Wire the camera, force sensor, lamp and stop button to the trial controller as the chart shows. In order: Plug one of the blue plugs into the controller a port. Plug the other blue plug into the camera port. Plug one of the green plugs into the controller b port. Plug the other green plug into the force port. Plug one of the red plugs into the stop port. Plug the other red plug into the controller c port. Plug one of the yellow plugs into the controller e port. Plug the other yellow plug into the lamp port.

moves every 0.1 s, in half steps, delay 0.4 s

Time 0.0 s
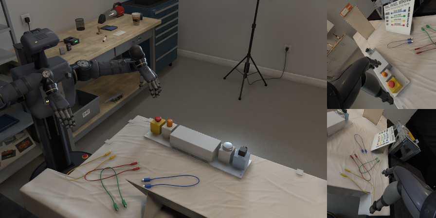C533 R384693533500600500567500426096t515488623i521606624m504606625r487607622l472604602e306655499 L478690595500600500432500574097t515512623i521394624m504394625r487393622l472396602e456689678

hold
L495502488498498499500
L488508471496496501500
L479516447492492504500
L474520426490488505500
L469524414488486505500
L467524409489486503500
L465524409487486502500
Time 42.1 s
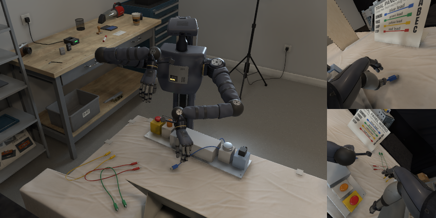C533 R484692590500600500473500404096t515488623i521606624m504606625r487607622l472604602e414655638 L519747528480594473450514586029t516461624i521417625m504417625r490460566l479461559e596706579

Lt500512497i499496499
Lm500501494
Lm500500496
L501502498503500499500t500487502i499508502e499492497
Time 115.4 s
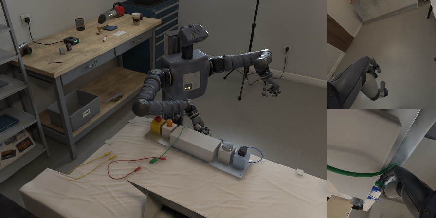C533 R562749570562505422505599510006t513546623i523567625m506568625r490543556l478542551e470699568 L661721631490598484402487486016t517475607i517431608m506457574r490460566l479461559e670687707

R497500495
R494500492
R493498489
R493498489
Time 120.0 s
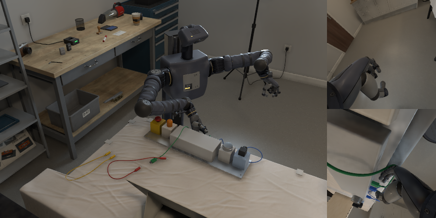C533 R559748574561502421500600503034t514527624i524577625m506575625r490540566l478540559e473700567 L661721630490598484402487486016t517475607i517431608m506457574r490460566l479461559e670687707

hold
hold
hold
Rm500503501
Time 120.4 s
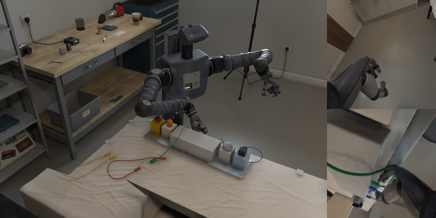C533 R559748574561502421500600503031t515526624i524568625m506576626r490540566l479539560e474700567 L661721630490598484402488486016t517475607i517431608m506457574r490460566l479461559e670687707

hold
hold
Rm500502500
hold
hold
hold
hold
hold
hold
hold
Rm501502499
hold
hold
hold
hold
hold
Rm500503501
hold
hold
Rm500503500
Rm500503500
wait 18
Rm500504500
hold
hold
hold
hold
hold
R498502499 L500496500
R498490499m500503500e500490500 L500486500e500488500
R497474501e502474501 L500470500e500472500
R497456501m500499500e500458500 L498456499e501460498
R500446500m500495500e500452500 L500446500e501454498
R500444500m500492500e500450500 L500446500e501452498
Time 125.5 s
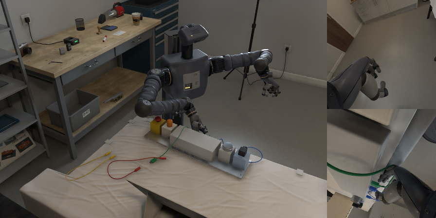C533 R559748574561502421500600503031t515526624i524568625m506576625r490540566l479539560e473700567 L661720630490598484402488486016t517475607i517431608m506457574r490460566l479461559e670687707

R500450500m500492500e500452500 L500450500e500452500
R500456500m500493500e500456500 L500456500e500454500
R500456500m500496500e500456500 L500454500e500454500
R500456500e502454501 L500456500e500454500
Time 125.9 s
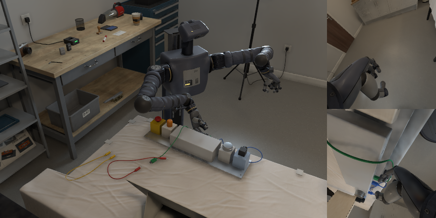C533 R558740574561502421500600503031t515526624i524568625m506577625r490540566l479539560e473692567 L661712630490598484402487486016t517475607i517431608m506457574r490460566l479461559e670679707

R500462500e503458499 L500462500e499456502
R500474500e503468499 L499474502e499464502
hold
hold
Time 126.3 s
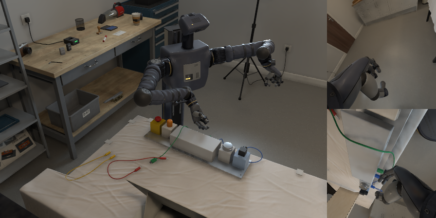C533 R558730574561502421500600503027t515526624i524568625m506568625r490540566l479539560e473682567 L661703630490598484402487486016t517475607i517431608m506457574r490460566l479461559e670669707

hold
hold
hold
L498498499 B500500502
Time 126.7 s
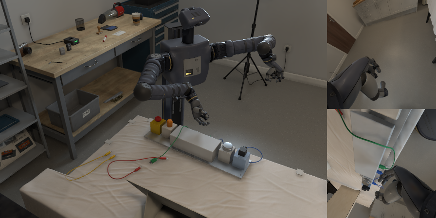C533 R558723574561502421500600503027t515526624i524568625m506567625r490540566l479539560e474675567 L661695630490598484402488486016t517475607i517431608m506457574r490460566l479461559e670662707

B500500512
B500500530
L503500503 B500500548
R503498503 B500500557
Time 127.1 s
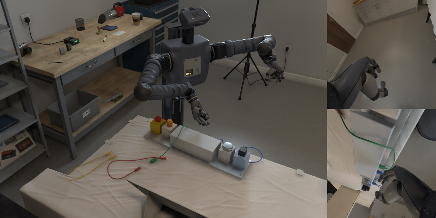C533 R559724574561502421500600503027t515526624i524568625m506567625r490540566l479539560e474675567 L661696630490598484402488486016t517475607i517431608m506457574r490460566l479461559e670662707

L503500505 B500500556
B500500546
B500500530
L497498497
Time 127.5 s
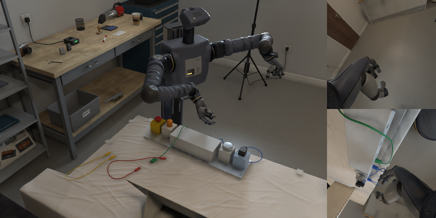C533 R570724578569502427500600503027t515526624i524568625m506567625r490540566l479539560e483675563 L666696643491598484404488477016t517475607i517431608m506457574r490460566l479461559e669662718

R497500497 L497500495
hold
hold
hold
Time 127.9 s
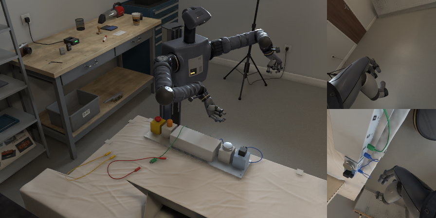C533 R583723583577502436499600503027t515526624i524568625m506567625r490540566l479539560e501675558 L671696660493598482407487465016t517475607i517431608m506457574r490460566l479461559e663662737

hold
Ri500501501
Rt499493502i499509502m499493495
Rt500480502i497522502m499482481
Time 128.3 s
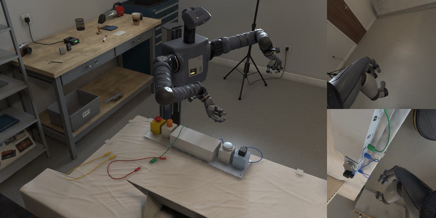C533 R582724583577502436499600503027t515526624i524568625m506567625r490540566l479539560e501675558 L671696659493598482407488466016t517475607i517431608m506457574r490460566l479461559e663662737

Rt500471501i497531499m499478464
Rt501470498i494527497m500485461
Rt500479496i494517496m501494470
Rt500489497m501499484
Rm501499493
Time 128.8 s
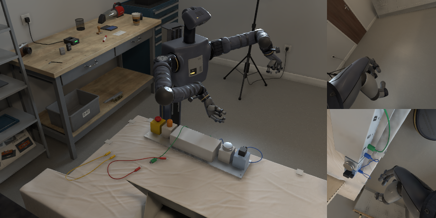C533 R582724583577502436499600503034t515519626i523577627m505559619r490540566l479539560e501675558 L671696659493598483407488466016t517475607i517431608m506457574r490460566l479461559e663662737

hold
hold
Rm500500499
hold
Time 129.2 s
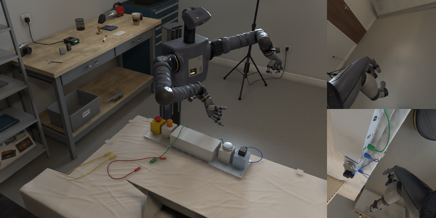C533 R582724583577502436499600503070t515489623i516604624m506544577r490540566l479539560e501675558 L671696659493598482407488466016t517475607i517431608m506457574r490460566l479461559e663662737

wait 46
R497496489504500506500t500508502i500493502
R492490479507500511500t500515501i500483499
R490486472510500514500t500516499i500483497
R490488472511500516500t500512496i500487492
R493486470511500516500t500510490i501488484
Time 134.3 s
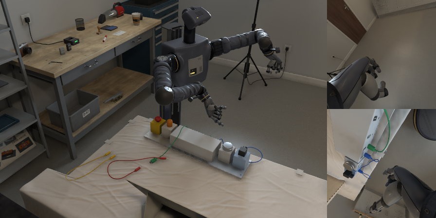C533 R582723583577502436499600503072t515488623i515605624m506543574r490540566l479539560e501675558 L671696659493598482407488466016t517475607i517431608m506457574r490460566l479461559e663662737

R493486470511500516500t501511484i501489486
R489486469511500516500t501509486i501490491
R486488472511500516500t501511491i501491498
R486488472511500516500t500510497i500495500e473474506
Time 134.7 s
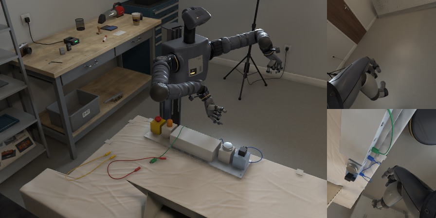C533 R581722578576514436490599510045t515505623i515586621m506543574r490540566l479539560e493669558 L671696659493598482407488466016t517475607i517431608m506457574r490460566l479461559e663662737

R484488472511500516500t500506499i500496500e476470509
R479490474511500518500t500502500e475480506
R473490474513500519500e474488508
R466490474513500519500t501500500e470488509
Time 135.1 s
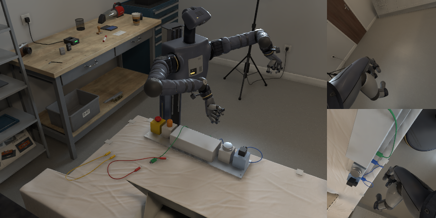C533 R578720571573528438478596518026t516517607i517573608m506543574r490540566l479539560e487664559 L671696659493598482407488466016t517475607i517431608m506457574r490460566l479461559e663662737

R463492473514500521500t500500499i500498500
R456492475515500524500t500503499i501495499m500500498r500500498l500500499
R447492474517500525500t500501500i500499500m500501500r499500500l500501500
R435496473519500527500t500502500i500501500m500500501l500501500
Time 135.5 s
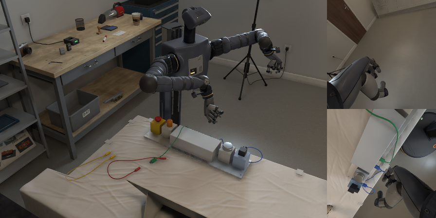C533 R574718567570541441467591525018t517523606i517569608m506543574r490540566l479539560e481659561 L671696659493598482407487466016t517475607i517431608m506457574r490460566l479461559e663662737

R423498471519500532500t500501501m500500501r500500501l500500501
R415500470521500532500
R411504469520500534500e464502514
R404510465519500533500e468504515
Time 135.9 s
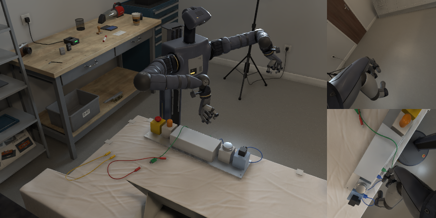C533 R564717561561560448452580536015t517525606i518566607m506544573r490540565l479539559e474658563 L671696659493598482407487466016t517475607i517431608m506457574r490460566l479461559e663662737

R401516461519502533500
R399520461517502531500
R399524461516502528500
R400530459514502528500
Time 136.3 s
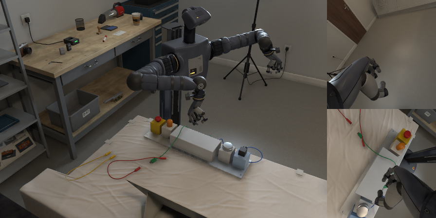C533 R546717555545579459435561546015t517526607i517568608m506544574r490540566l479539560e465659566 L671696659493598482407488466016t517475607i517431608m506457574r490460566l479461559e663662737

R401534461512502527500
R404542465512502527500
R407554470512502529500e490512505
R418570480512502529500
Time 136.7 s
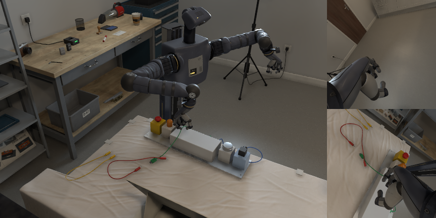C533 R524722548527592471425539553015t517526607i517568608m506544574r490540566l479539560e457663569 L671696659493598482407487466016t517475607i517431608m506457574r490460566l479461559e663662737

R430578488512502527500
R449566494510502520500
R467546498506502515500
R481528500
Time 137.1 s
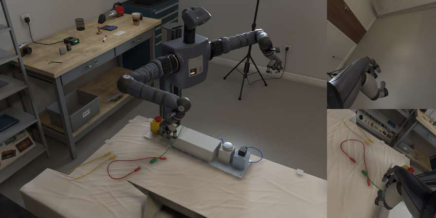C533 R503731541509598481420519557015t517526607i517568608m506544574r490540566l479539560e453666572 L671696659493598482407488466016t517475607i517431608m506457574r490460566l479461559e663662737

R489516501501500504500
hold
hold
hold
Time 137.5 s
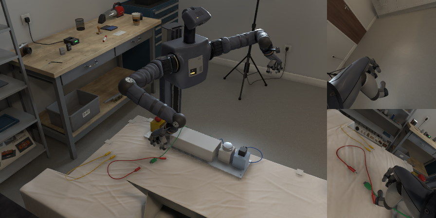C533 R491744540494599488419502559015t517526607i517568608m506544574r490540566l479539560e455669570 L671696659493598483407488466016t517475607i517431608m506457574r490460566l479461559e663662737

R496502499500508500500t500501500i500499500
R492506498500516500500t501506498i501495498m500500499r500500499l500500499
R487510496500524500500t500504499i500497500m500500501r500499500
R483512494500530500500t501504499i501496499m500500499r500500499
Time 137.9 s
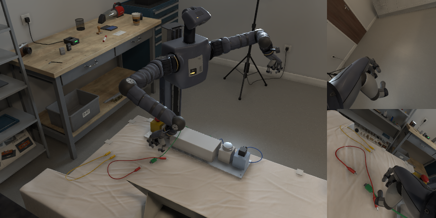C533 R490746540492599489419500559015t517526607i517568608m506544574r490540566l479539560e455670570 L671696659493598482407488466016t517475607i517431608m506457574r490460566l479461559e663662737

R481514494500534500500t501509497i501491497m500500497r500500497l501500498
R483514494500534500500t500498500i500499500m499500500r500501500l501500500
R483514494500534500500t500504498i501494498m500500499r500500499l500500499
R481514494500534500500t499496502i499504502m500500502r500500502l500500502
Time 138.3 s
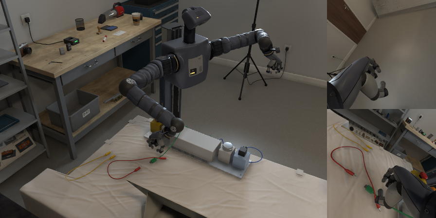C533 R488747539491599490426500567010t517529606i518565607m506544574r490540566l478539559e455670570 L671696659493598482407488466016t517475607i517431608m506457574r490460566l479461559e663662737

R481512494500534500500t500498502i499503502l500500501
R481514494500534500500t500497502m500500502
R481516494498534499500
R481518494498534499500e499502502
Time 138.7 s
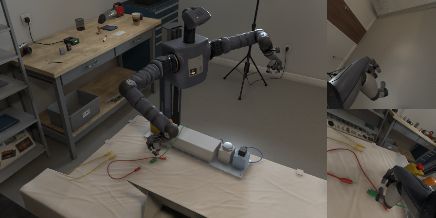C533 R484751538488599493445500584005t518532605i518561606m506543573r490540565l479539558e455672570 L671696659493598482407488466016t517475607i517431608m506457574r490460566l479461559e663662737

R485522495500528500500e503502497
R490526497500518500500e506506494
R494528498500508500500e508508494
R498526499
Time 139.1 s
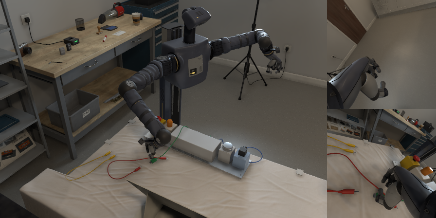C533 R480754537487599496468500595008t517531606i518564608m506543574r490540566l479539559e454673570 L671696659493598482407488466016t517475607i517431608m506457574r490460566l479461559e663662737

R500516500
hold
R500500500
hold
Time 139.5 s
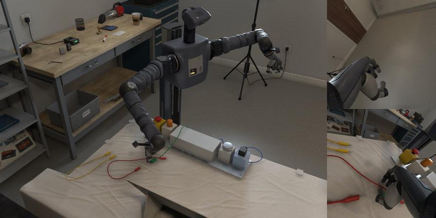C533 R478758536486599497482500598008t517530606i518564608m506543574r490540566l479539559e456674570 L671696659493598483407488466016t517475607i517431608m506457574r490460566l479461559e663662737

Rt500504500i501496500
Rt500505500i501495500
Ri501495500
Ri500495500
Ri500495500
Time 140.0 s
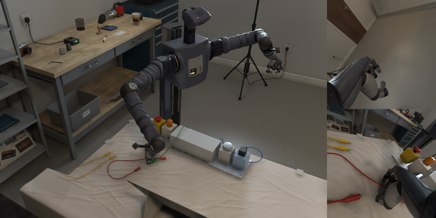C533 R478761536486599497482500598008t517530606i518564608m506543574r490540566l479539559e457675569 L671696659493598482407488466016t517475607i517431608m506457574r490460566l479461559e663662737

Rt500501500i500495500
Rt500502500i501495500
Rt500503500i501495499
Rt500503500i501495499
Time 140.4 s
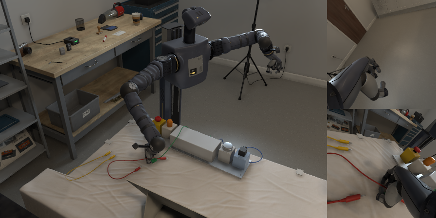C533 R478761536486599497482500598002t517535606i519559608m506543574r490540566l479539559e457675569 L671696659493598482407488466016t517475607i517431608m506457574r490460566l479461559e663662737

Rt500504499i501495498
Rt500505499i501495498
Rt500502500i500498499
Rt500503498i500497498m500500499
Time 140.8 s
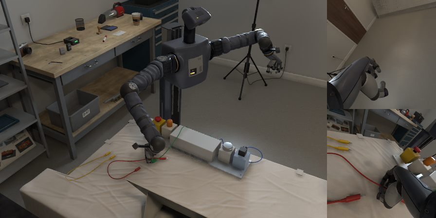C533 R478761536486599497482500598000t517537607i519553609m506543574r490540566l479539559e457675569 L671696659493598482407488466016t517475607i517431608m506457574r490460566l479461559e663662737

Rt501505497i501494496m500500497r500500498l500500498
Rt501507496i501492495r500500497l501500497
Rt501507496m500500497
Rm500500497r500500497l501501497
Rm500500497r500500497
Rm500500497l500500498
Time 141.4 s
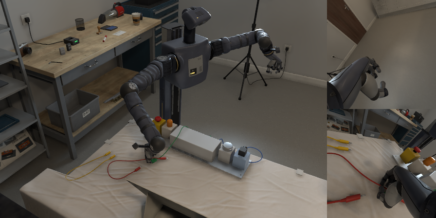C533 R478761536486599497482500598000t517538607i519552609m506543573r490540566l479539559e456675569 L671696659493598482407488466016t517475607i517431608m506457574r490460566l479461559e663662737

Rm500500497r500500497l500500498
R500498500m500500497l500500498
R499484502m500500497r500501497l500501498
R497470503m500500497l500501498
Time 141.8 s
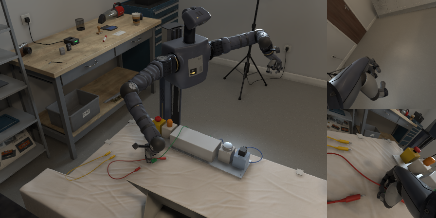C533 R478761536486599497482500598000t517539606i519551608m506543569r490540561l479540555e456675569 L671696659493598482407488466016t517475607i517431608m506457574r490460566l479461559e663662737

R496462505
R499464504500502500500m500501498r499501499l500501499
R499476502r499501499l500501499
hold
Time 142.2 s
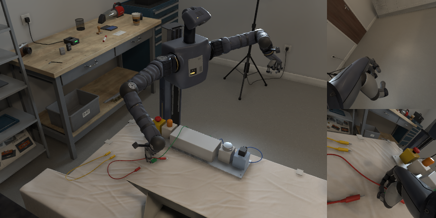C533 R478759536486599497482500598000t517539606i519551608m506544565r490541558l479540553e456674569 L671696659493598483407488466016t517475607i517431608m506457574r490460566l479461559e663662737

Rr500501499
hold
Rr500501499
R500496500
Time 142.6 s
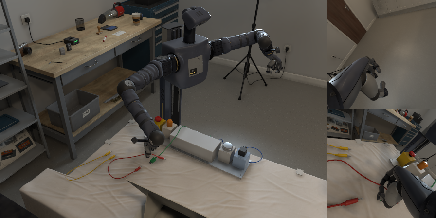C533 R477753537486599497483500599000t517539606i519551608m507544563r490542557l478542551e452673572 L671696659493598482407488466016t517475607i517431608m506457574r490460566l479461559e663662737

R499476502500498500500
R498454508
R491442520500494500500
R484444535500492500500
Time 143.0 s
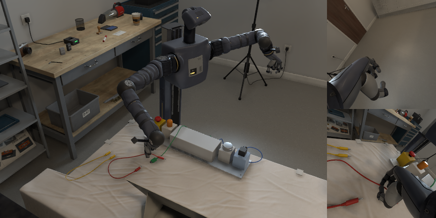C533 R477753537486599498483500599000t517539606i519551608m507545563r490542556l478542551e453673572 L671696659493598482407488466016t517475607i517431608m506457574r490460566l479461559e663662737

R477466551500488500500
R473494558500486500500
R469526544502488501500
R470548522502492501500
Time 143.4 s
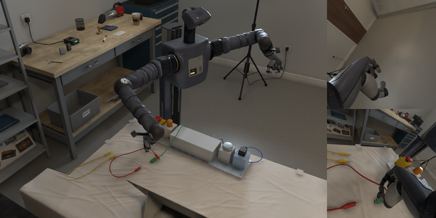C533 R476743540486599497480500598000t517539606i519551608m507545563r490543556l478542551e448672575 L671696659493598483407488466016t517475607i517431608m506457574r490460566l479461559e663662737

R473562506502494501500
R475564498500494500500
R478556497500494500500
R482548498500496500500
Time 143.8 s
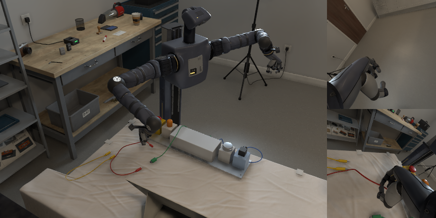C533 R471743549487599496472501596000t517539606i519551608m507545563r490543556l478542551e439675583 L670696660493598482407488466016t517475607i517431608m506457574r490460566l479461559e663662737

R484542497500496500500
R487534496
R492520498
hold
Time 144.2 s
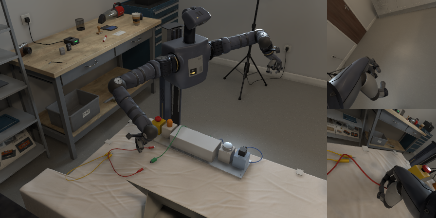C533 R465757550487599496467500595000t517539606i519551608m507545563r490543556l478542551e439675583 L671696659493598482407488466016t517475607i517431608m506457574r490460566l479461559e663662737

hold
hold
hold
hold
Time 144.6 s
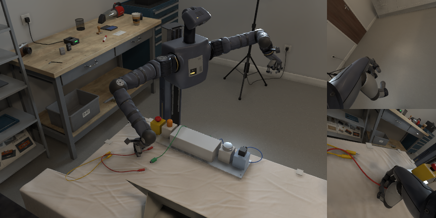C533 R463763549487599496466499594000t517539606i519551608m507545563r490543556l478542551e441676581 L671696659493598483407488466016t517475607i517431608m506457574r490460566l479461559e663662737

Rt500502498i500500497m500500502r500499502l500499501
Rt500494500i499510499m500500504r500498506l500499503
Rt500488501i498517500m500500507l501497506
Rt500486501i498516500m500499505l501498507
Ri499510501m500500503r500500502
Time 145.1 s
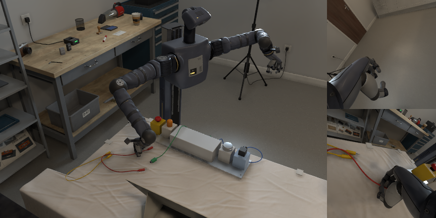C533 R463763549487599496466500594000t517539606i519551608m507545563r490543556l478542551e441676581 L671696659493598482407488466016t517475607i517431608m506457574r490460566l479461559e663662737

Rt500496500m500499505r500500502
Rr500500502l500500502
R500496500r500500502l500500501
R500476500r500500502
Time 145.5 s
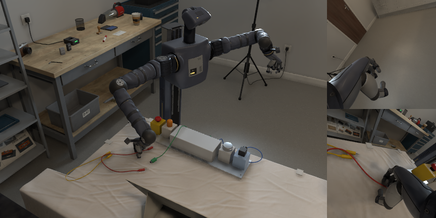C533 R463763549487599496466500594011t517529607i518565607m507544569r490541562l479539556e441676581 L671696659493598482407488466016t517475607i517431608m506457574r490460566l479461559e663662737

R503456499500498500500i500499500r500500502
R523446495501492496500
R546448488502486494500
R568468480502482492500
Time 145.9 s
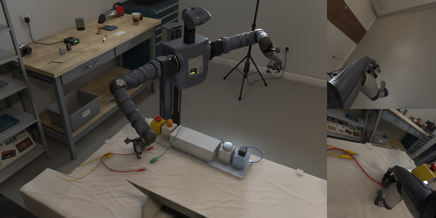C533 R463762549487599496466500594017t517525607i517569608m507543574r490541564l478539560e441676581 L671696659493598483407488466016t517475607i517431608m506457574r490460566l479461559e663662737

R580490475504478493500
R584502475505476491500
R583504477505476491500
R567502482504480493500
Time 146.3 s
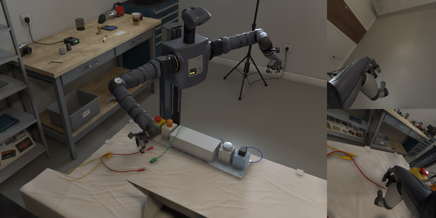C533 R469751547490599495459500591016t517525607i517568608m507543574r490540566l478539560e440675582 L670696659493598482407488466016t517475607i517431608m506457574r490460566l479461559e664662737

R549500486504486495500
R528500490501492496500
R516500495501494496500
R507500498
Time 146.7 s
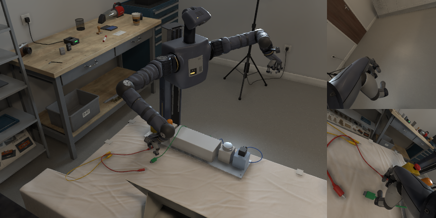C533 R487752542497600498444500583016t517525607i517568608m507543574r490540566l478539560e451674573 L671696659493598483407488466016t517475607i517431608m506457574r490460566l479461559e664662737

hold
hold
R490516491500498500500
R480532483
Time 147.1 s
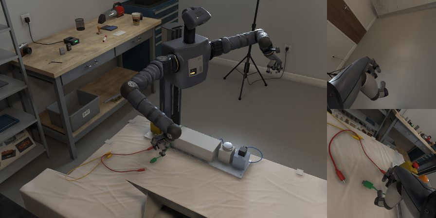C533 R493752540499600499439500580016t517525607i517568608m507543574r490540566l478539560e457673569 L671696659493598482407488466016t517475607i517431608m506457574r490460566l479461559e663662737

R477540480500496500500
R482540484
R490536492
R497530497
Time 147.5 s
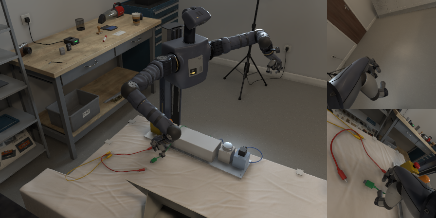C533 R492754539500600499439500579016t517525607i517568608m507543574r490540566l478539560e458674569 L671696659493598482407488466016t517475607i517431608m506457574r490460566l479461559e663662737

R500518500
hold
hold
hold
